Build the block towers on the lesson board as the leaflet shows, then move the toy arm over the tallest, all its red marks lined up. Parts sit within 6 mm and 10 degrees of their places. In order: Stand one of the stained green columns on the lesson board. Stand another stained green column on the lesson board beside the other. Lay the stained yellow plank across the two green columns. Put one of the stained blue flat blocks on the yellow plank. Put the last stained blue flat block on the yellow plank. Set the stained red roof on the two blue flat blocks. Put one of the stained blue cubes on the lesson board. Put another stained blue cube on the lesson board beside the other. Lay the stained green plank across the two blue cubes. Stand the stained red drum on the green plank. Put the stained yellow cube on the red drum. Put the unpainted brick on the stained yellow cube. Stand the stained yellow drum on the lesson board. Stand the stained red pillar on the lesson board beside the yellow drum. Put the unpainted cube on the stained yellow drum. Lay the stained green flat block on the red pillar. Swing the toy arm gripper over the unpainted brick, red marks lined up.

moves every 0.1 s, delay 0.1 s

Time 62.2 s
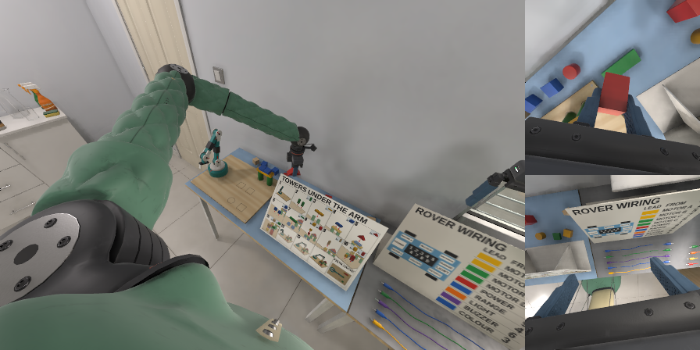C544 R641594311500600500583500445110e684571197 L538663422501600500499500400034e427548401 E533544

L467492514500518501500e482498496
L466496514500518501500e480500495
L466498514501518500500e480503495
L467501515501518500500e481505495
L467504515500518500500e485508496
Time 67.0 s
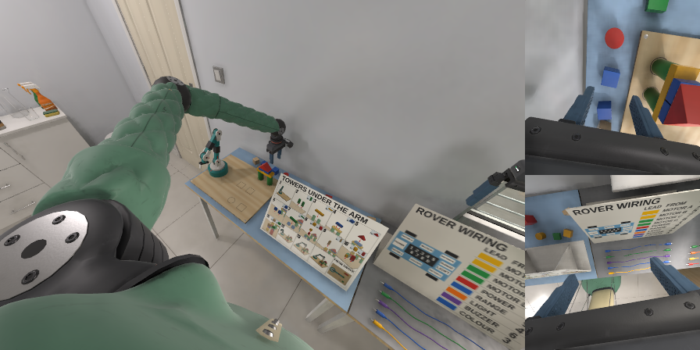C544 R641593311500600500583499445110e684571197 L518676458500600499429499429055e423556400 E533544

L500524500e517520502
L500514499e515515502
L499505499e510510501
Le509506501
hold
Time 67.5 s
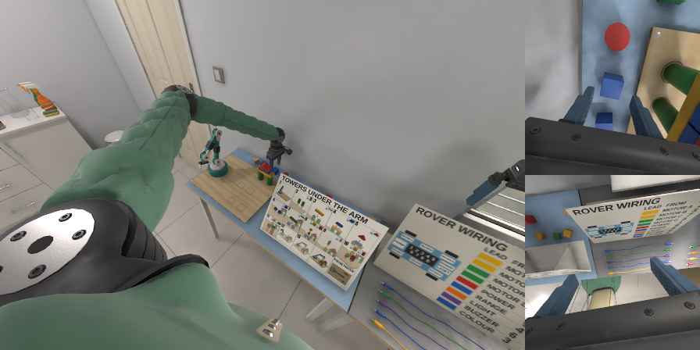C544 R641593311500600500583499445110e684571197 L518686459500600500429500429055e427562400 E533544

hold
hold
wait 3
L500507499
L502517499
L502523499
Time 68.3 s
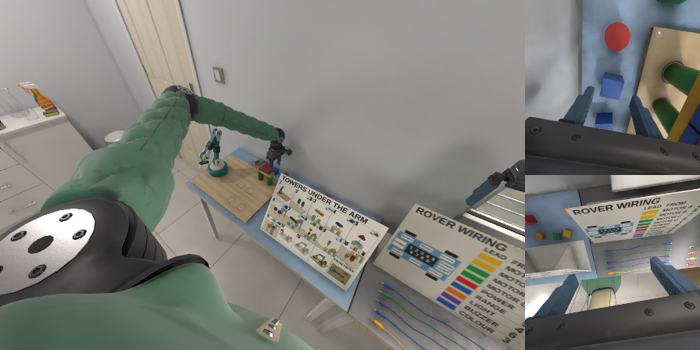C544 R641593311500600500583499445110e684572197 L518687459500600500429500429055e427564401 E533544

L501524499e520520501
L499518499
L499511498
hold
L500499499
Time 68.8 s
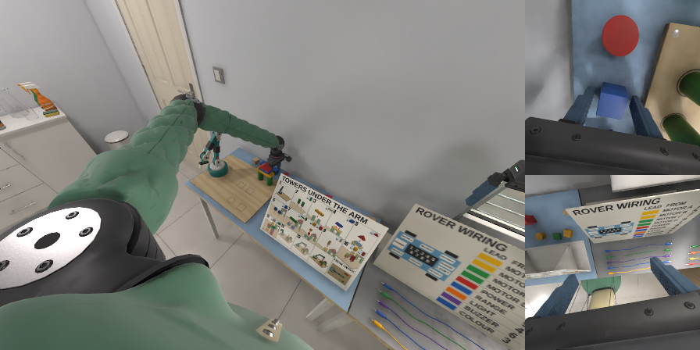C544 R641594311500600500583499445110e684572197 L519699458500600500429500429055e431570400 E533544

L500498500500500500469
hold
hold
hold
L499496499
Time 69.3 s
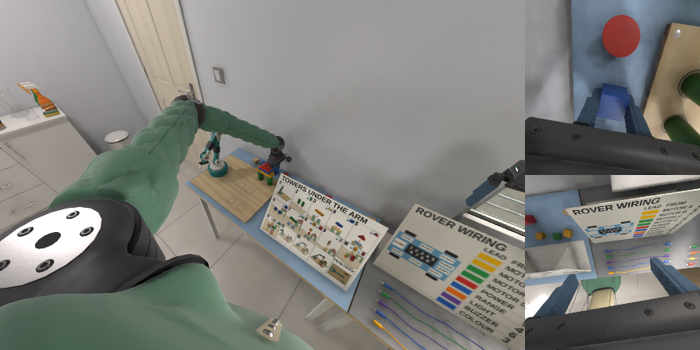C544 R641594311500600500583499445110e684572197 L519699459500600500429500429034e432570401 E533544

L500487499
L500475499
L500461499e498483501
L500451498e496478501
L499443498e492476500
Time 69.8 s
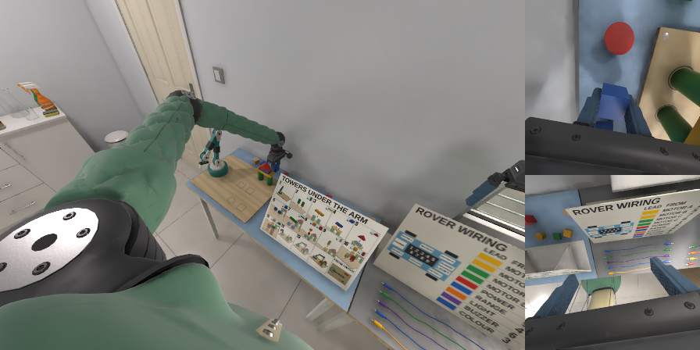C544 R641594311500600500583499445110e684572197 L519690458500600500429500429034e428565400 E533544

L493444497e488478499
L483452495e481480496
L471464493499499500500e475485494
L457478490500498500500
L448493486500497500500
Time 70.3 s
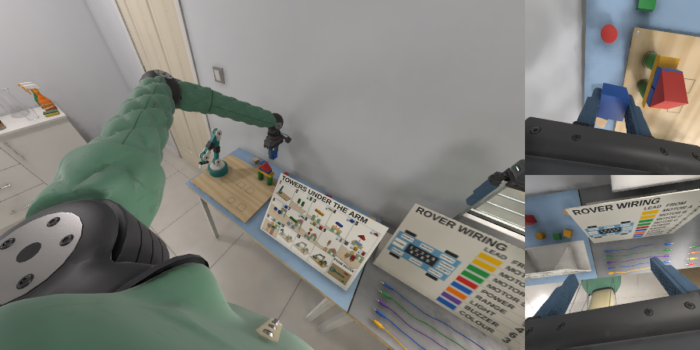C544 R641593311500600500583500445110e684571197 L512664457500600500430500429034e414550398 E533544

L446505482499497500500
L452512479499498500500
L456520474500498501500e467517486
L461523471500497501500
L462527468500497500500
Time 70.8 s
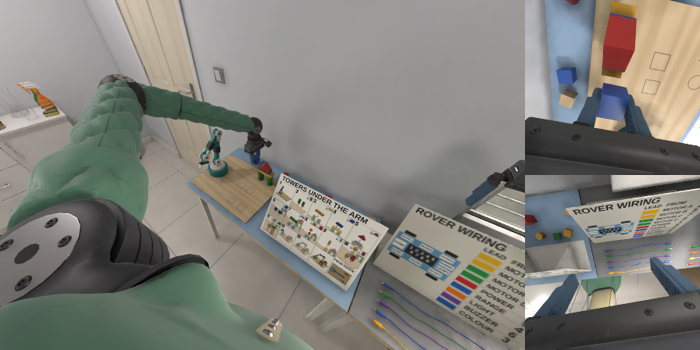C544 R641593311501600500583499445110e685572197 L487667447500600500433500426034e390553389 E533544

L466527469500498500500
L469531471500498500500
L475532475500498500500e494510496
L485528485e502508501
L494519495e506513503
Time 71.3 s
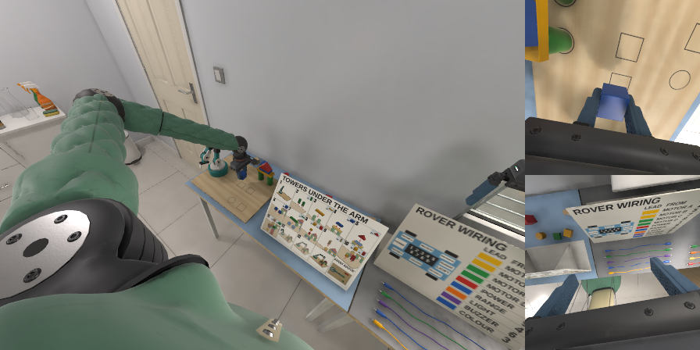C544 R641593312501600500583499445110e685572198 L469684432500600500436500423034e376559381 E533544

L499509498e507509504
Le505504503
hold
hold
hold
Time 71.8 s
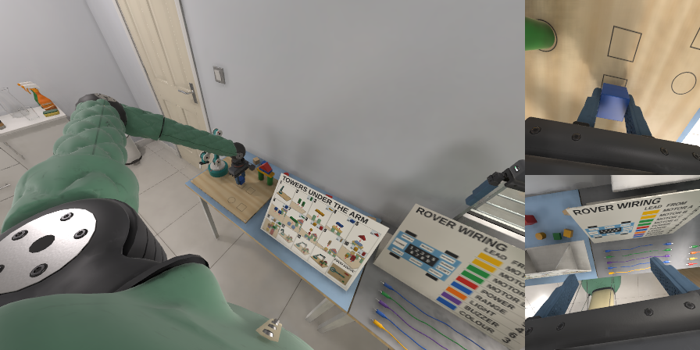C544 R641593311500600500583499445110e685572198 L467690431500600500437500423034e375562381 E533544

hold
hold
L501498499
hold
L501498499
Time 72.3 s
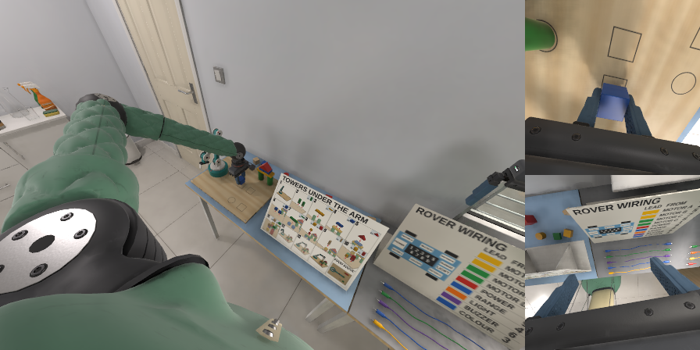C544 R641593312501600500583499445110e685572198 L468690431500600500437500423034e376562381 E533544

hold
hold
L500506498
L500513497
L500512497
L500507498
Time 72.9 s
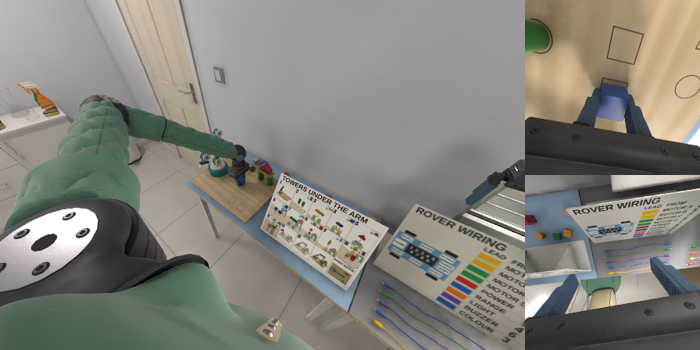C544 R641593312501600500583499445110e685572198 L468694431500600500437500423034e377563382 E533544

L501502499
L501499499500500500518
L500498499
hold
hold
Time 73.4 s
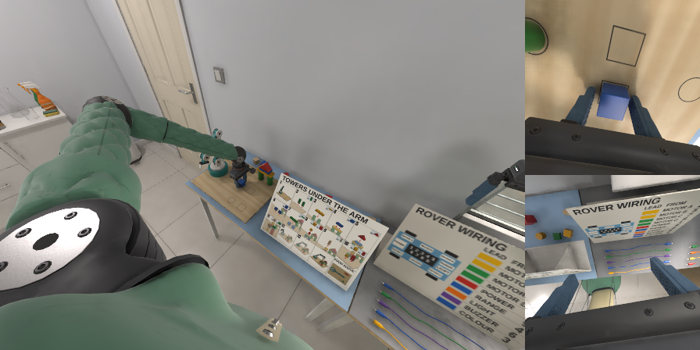C544 R641593312501600500583499445110e685572198 L468696431500600500437500423052e378564382 E533544

L500496499
L500487499
L500476498
L501467499500498500500e496490498
L502465502500496500503e499489500
L504476507500492500500
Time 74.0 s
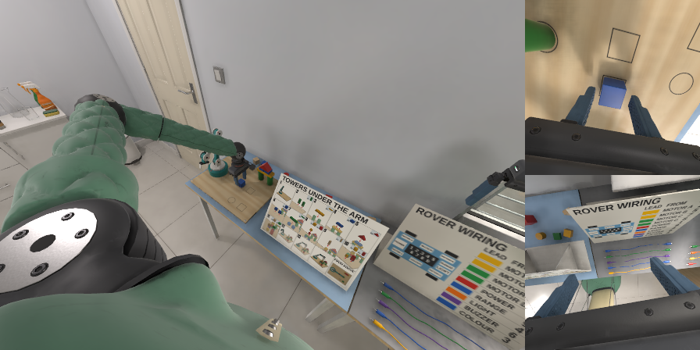C544 R641594311501600500583499445110e685572197 L468687431500600500437500422052e374562380 E533544

L506489512500489500500
L508496516500485500495
L509500518500482500500
L508500520500481500500
L508499520500481500500
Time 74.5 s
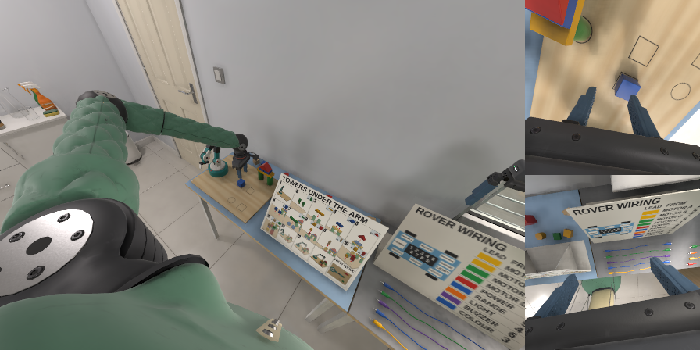C544 R641594312500600500583499445110e685572198 L471682438500600500457500410050e377560382 E533544

L509499519501481500500e524502514
L510500519501481500500
L511499519500481500500
L510499518500481500500
L511500516500481500500
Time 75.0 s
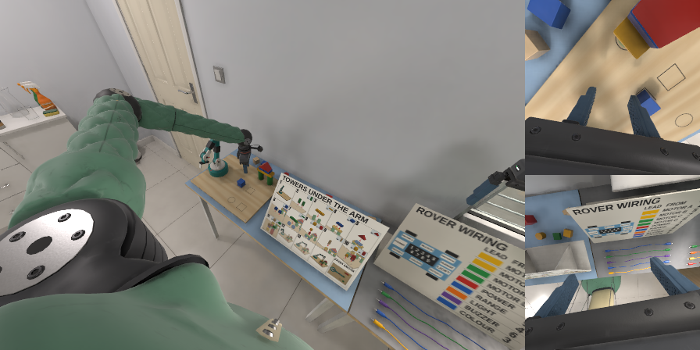C544 R641593311501600500583499445110e685571198 L476682449501600500492500400050e386561387 E533544

L511501516500481501500
L513500515501481500500e528504513
L514499515501481500500
L514499515501481500500
L514501513500481500500
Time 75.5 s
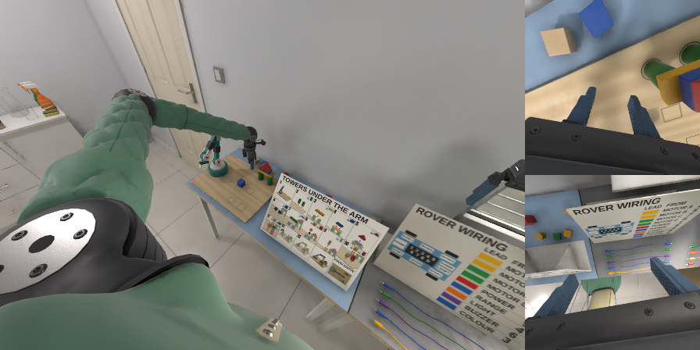C544 R641593311501600500583499445110e684572197 L483683459500600500528500404050e396562391 E533544

L516500513500481500500
L516499513500481500500
L518499513501481500500e532506511
L518499513501481500500e532506510
L519499513500481500500e533507509
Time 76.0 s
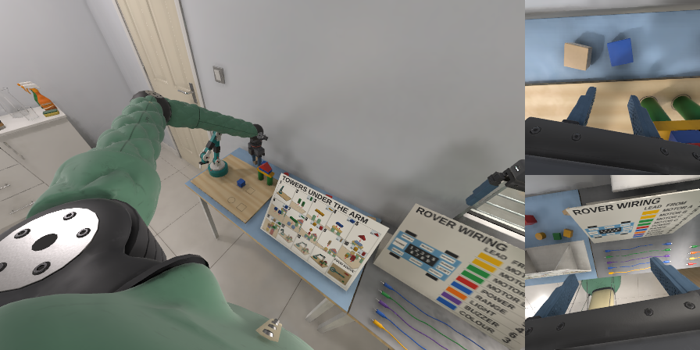C544 R641593311501600500583499445110e684571197 L491684466500600500560500420050e406565395 E533544

L517500512500482500500
L516500511501483500500
L515500510501484500500
L511500508500487500500
L508499505500491500500
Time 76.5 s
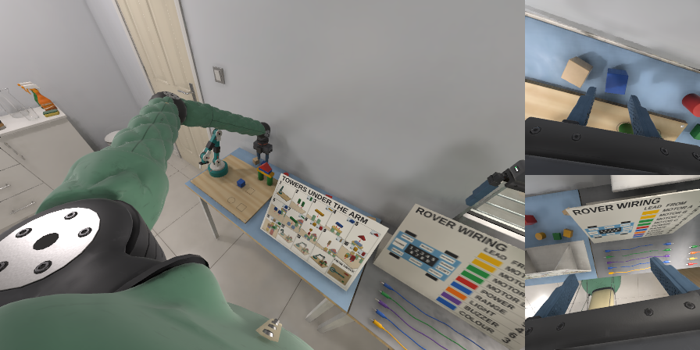C544 R641594311500600500583499445110e684572197 L501686473500600500583500444050e418567398 E533544

hold
hold
hold
hold
L500498499
hold
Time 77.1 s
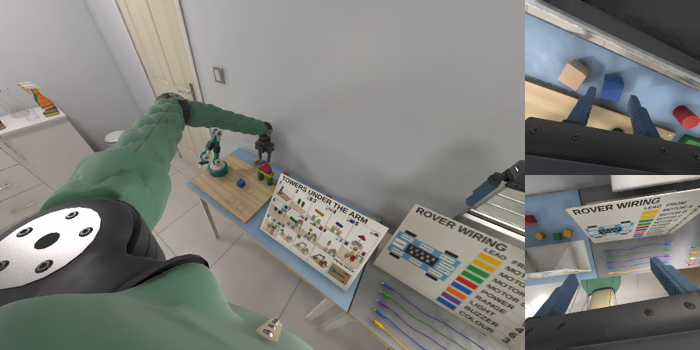C544 R641594311500600500583499445110e684572197 L503686475500600500587500451050e420568399 E533544

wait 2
L497507497
L496517497500501500500
L497523498e517518501
L498524499e520518502
L499518499
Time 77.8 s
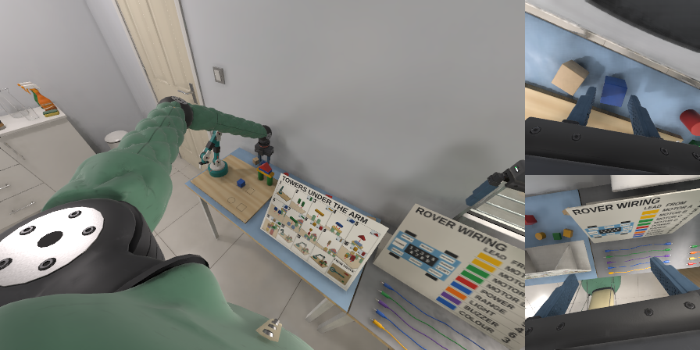C544 R641593311501600500583499445110e684572197 L502692475500600500587500450050e422571399 E533544

L499511499
L499503499
L499500499
L500498499
L500498498500500500474
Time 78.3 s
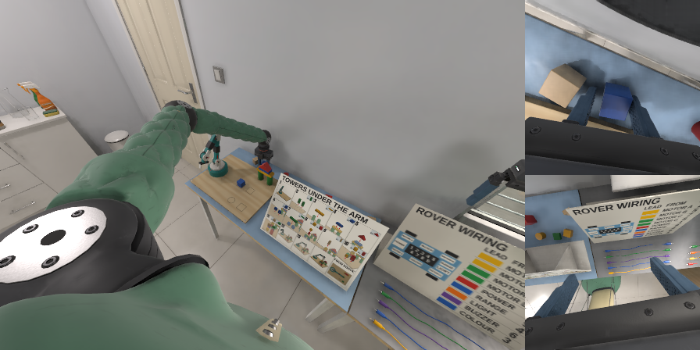C544 R641593311500600500583499445110e684571197 L502698475500600500587500450050e424574399 E533544

L500498499
hold
hold
hold
hold
L500493498
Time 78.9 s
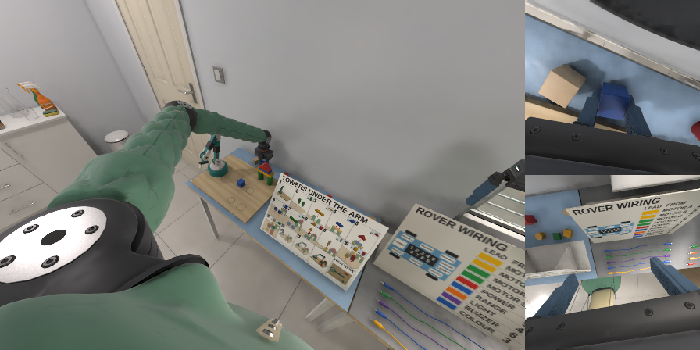C544 R641593311500600500583499445110e684571197 L502698475500600500587500450034e424574399 E533544

L500482497
L498469496
L494458495500501500500e491480500
L487456489500502500500
L478459479500502500500
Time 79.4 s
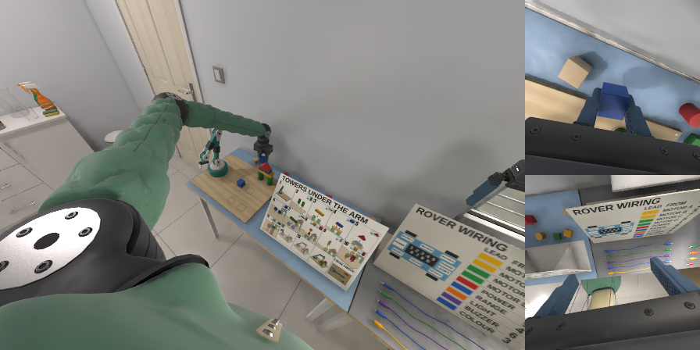C544 R641593311500600500583499445110e684572197 L500685473500600500586500449034e418568398 E533544

L470468471500502500500
L467477466499503500500e463487488
L468488461499504500500e464492486
L471496457499504500500e466497485
L478503454500504501500e473500487
